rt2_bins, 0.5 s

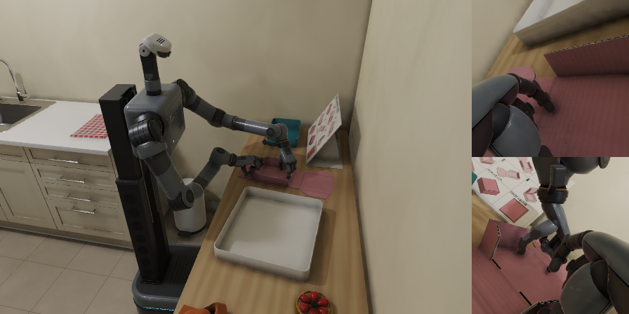R 466 124 897, 49 11 -87, 85 18 50, 28, tips 17 15 108, 27 77 109, 6 44 75, -13 40 66. L 617 167 866, 1 0 -100, -52 85 0, 44, tips 17 -5 120, 27 -87 122, 6 -44 75, -13 -40 67. Base. Camera 550 -1271 1851, -11 84 -53, 99 12 -3

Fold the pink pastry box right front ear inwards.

0 169 135 128 128 127 128 181 128 128 128 128 128 128 128 128 128 128 128 128 127 128 128 128 128 128 124 127 129 129 128 128 128 128 128 128 128 128 128 128 128 128
